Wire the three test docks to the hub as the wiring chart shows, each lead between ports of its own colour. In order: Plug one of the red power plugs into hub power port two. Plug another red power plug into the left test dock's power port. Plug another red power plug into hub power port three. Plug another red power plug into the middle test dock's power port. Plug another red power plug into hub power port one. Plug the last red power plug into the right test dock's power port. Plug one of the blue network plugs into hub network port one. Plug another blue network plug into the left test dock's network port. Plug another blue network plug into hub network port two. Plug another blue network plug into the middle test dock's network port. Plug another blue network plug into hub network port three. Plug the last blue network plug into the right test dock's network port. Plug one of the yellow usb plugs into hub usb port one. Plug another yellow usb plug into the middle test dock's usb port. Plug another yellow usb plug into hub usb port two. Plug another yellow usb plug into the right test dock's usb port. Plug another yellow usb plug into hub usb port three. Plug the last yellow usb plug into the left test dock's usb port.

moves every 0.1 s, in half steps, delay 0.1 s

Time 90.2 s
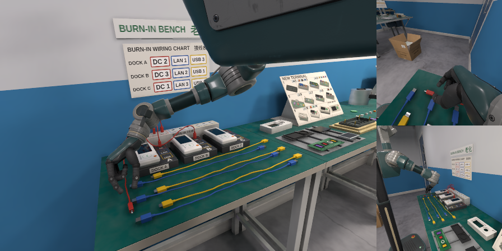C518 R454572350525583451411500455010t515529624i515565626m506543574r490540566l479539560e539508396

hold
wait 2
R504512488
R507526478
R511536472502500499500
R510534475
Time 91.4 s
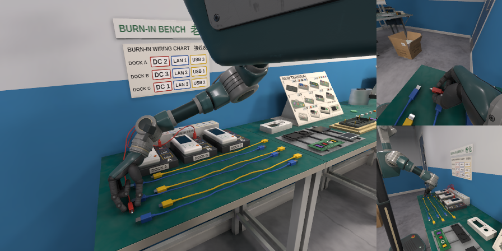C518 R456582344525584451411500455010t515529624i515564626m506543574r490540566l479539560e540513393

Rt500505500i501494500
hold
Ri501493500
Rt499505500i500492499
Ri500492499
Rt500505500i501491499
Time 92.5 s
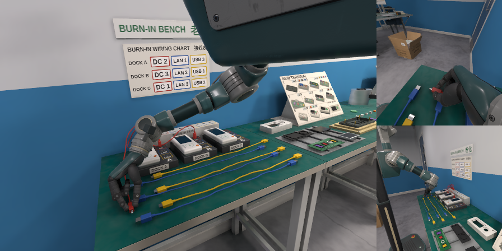C518 R456582344525584451411500455000t516535624i516557626m506543572r490540564l479539558e540513393

R499440513498504501500t501516494i503484493m500500497r500500497e512468525
R502412527494510502500t501510497i502489496m500500497l500500498
R514394542495516504500t501508498i502491497m500500497r500500497l500500498
R536390555500522506500m500500497l500500498
R553398565505524509500t501510497i502489496m500500497r500501497l500501498
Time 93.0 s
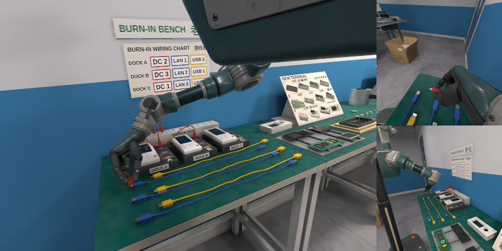C518 R457563351519583448407497463001t515534624i516557626m506544567r490540560l479540554e546505399

R567414575511526511500t502513496i502487495m500500497l500501498e617432532
R575434583518524513500t502514495i502485494r500501498l500501498e623432519
R576454587523524515500t502516494i502484494m500501498r500501498e624438504
R577472590527522515500t502518493i502482493l500501499e619444491
R581482595534520515500t502516495i503484494r499501499
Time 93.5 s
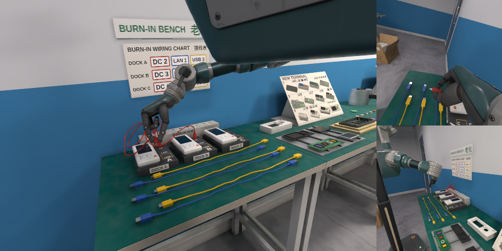C518 R475545372498591458402490483000t515535624i516556626m507544564r490542557l478541551e575489406

R585488598540516515500t502513496i503485495m500501499r499501499
R585492598546512514500t501507498i501491497
R583498594550510513500t501508498i501491497
R582500591554508513500r500501500
R582504591558504512500
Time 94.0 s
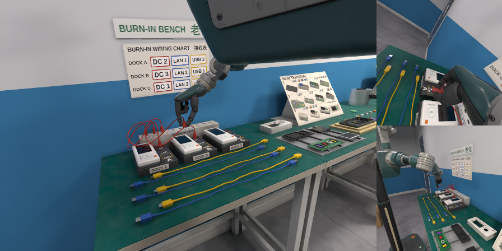C518 R496543399482598497402482490002t515534624i516557626m507546563r490543556l478542551e602475398

R583504593562500511500t502509497
R583506594562498511500
R583508593561494509500
R583516593558492506500
R579522594555488505500
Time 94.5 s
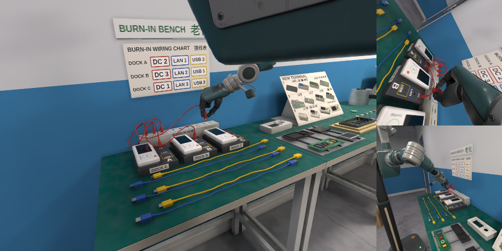C518 R517544426472584546404481478002t516534624i516557626m507546563r490543556l478542551e617463389

R578534592553486503500
R576544591548484501500
R572554588542484499500t501510497
R567560579535482497500t501509498
R553560559526484494500
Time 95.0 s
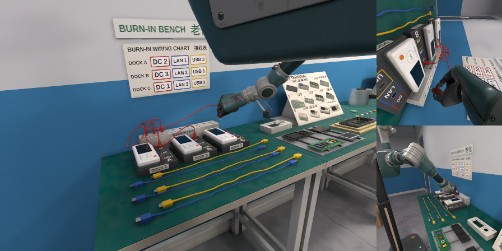C518 R536554451463559572409493459001t515534624i516557626m507546563r490543556l478542551e616464389

R530558534514486492500
R513554512505492492500t502510497
R505544502t502509497
R501530497499500498500
R500514496
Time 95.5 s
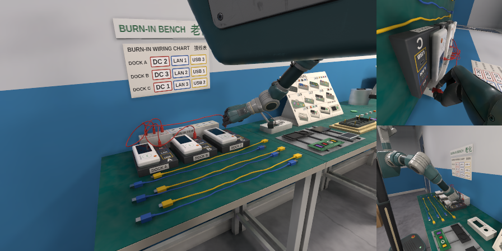C518 R542568458459554574413501451001t515535624i516557626m507546563r490543556l478542551e611475392

R500504496
hold
hold
hold
hold
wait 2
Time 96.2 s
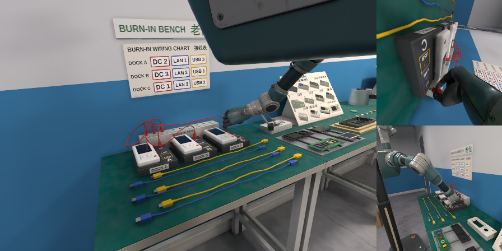C518 R542569458459554573413501451001t515535624i516557626m507546563r490543556l478542551e610476393

hold
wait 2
R500498496503500507500
R500498496504500516500
R500502496505500518500
R500502496503500514500
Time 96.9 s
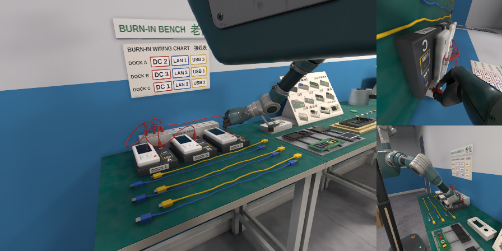C518 R542569457457551574413497451001t516535624i516557626m507546563r490543556l478542551e610477393

R500502496504500509500
hold
R499500496501500502500
R499498498
hold
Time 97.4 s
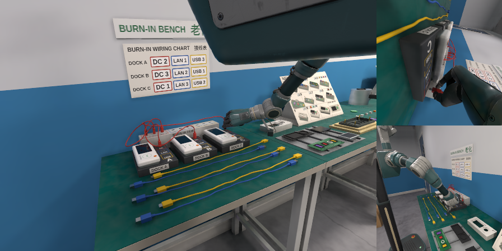C518 R542569457453547575413492451001t516535624i516557626m507546563r490543556l478542551e609480393

hold
hold
hold
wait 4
R501500497504502505500
R502502499505502507500
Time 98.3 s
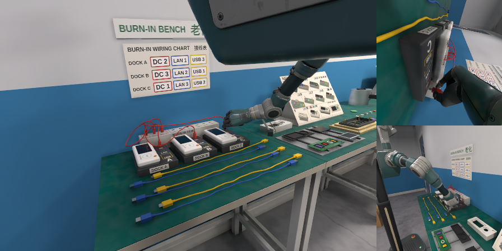C518 R542569457453547575413492451001t516535624i516557626m507546563r490543556l478542551e609480393

R501506497505502507500
R499508498
R499508496
R501506497
hold
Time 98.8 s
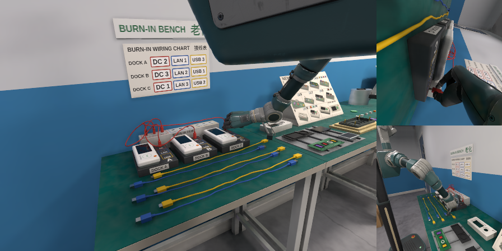C518 R542571458452542577413490451001t516535624i516557626m507546563r490543556l478542551e607483393

R501504497
Rt502510497i502489496
Rt502512496i502487495
Rt503514495i503485494
Rt503515495i503483494
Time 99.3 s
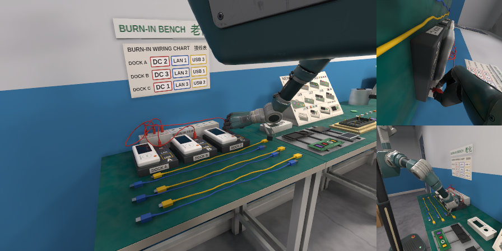C518 R542572458452542577413490451001t515535624i516557626m507546563r490543556l478542551e607484393

Rt503520492i504478491
R501506497t504529487i506469484m500499501
R503512497t504530486i506469483
R504516499498500501500t505530486i507468483
R504518500499500503500m500500499
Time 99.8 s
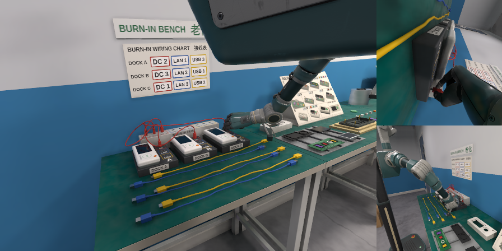C518 R542572458452542577413489451000t515537623i516557626m507545563r490543556l478542551e607485393

R507520502496500501500
R507522502496500501500
R507518502
hold
Rt509526488
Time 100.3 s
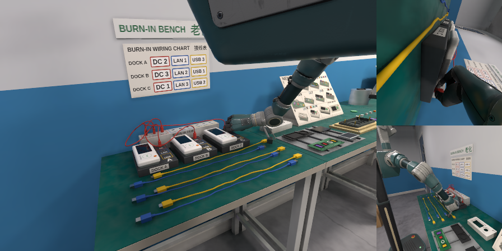C518 R542575458450541576414486451000t512539623i516558626m507545562r490543556l478542551e605488393

hold
hold
R502504499t505514495i503482493
R501496497t499500500i500499500
R501494497t500499500i500501500
R502488495t500498500i500501500
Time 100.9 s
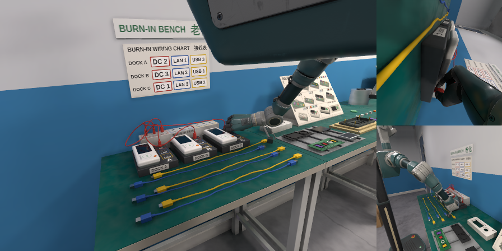C518 R543574458450542576414486451000t511538623i515561627m507545562r490543556l478542551e605488393

R505474485t500498500i500500499
R512458474t500497500i500501499
R520432462498492505500t501495501i499504499m500499504r500498503l501498502
R525414454492480507500t503496501i500502499r500497504l500499503
R528418449482462505500t503494501i500502499m500499508r500498507l501498506
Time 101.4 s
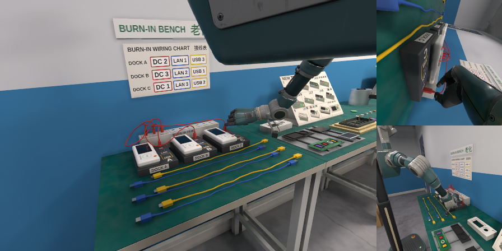C518 R546564452447542574416484449005t512534623i515564626m507544564r490542558l478541552e611479391

R528434444470446501500i500501500m500500505l500499504
R525454443461440498500t501496501r500500504
R524470446457440495500i500501500m500500502l500500502
R522480445458442490500m499500502r500500502
R521486443458444484500r500500502
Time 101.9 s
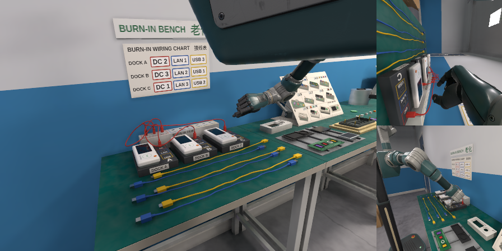C518 R551551437424558529445466424012t515528625i515566625m507543571r490540564l478540558e614470390

R517488438459448477500m500500502l501500501
R514492437461452472500m500500502
R512492437467454465500m500500502
R512494437472456459500l500499501
R512496436480456452500
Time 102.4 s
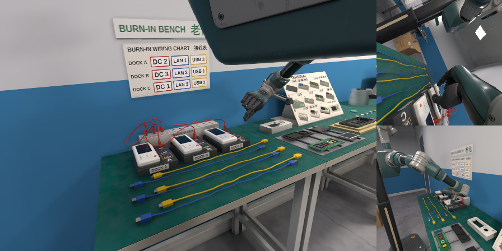C518 R556550420438575477469450419012t515528625i515567625m506543574r490540566l479540559e610474393

R512500436488456447500
R512504436498456443500
R511506434506456442500
R510510432514452441500e487492511
R510514432519450443500e482500513
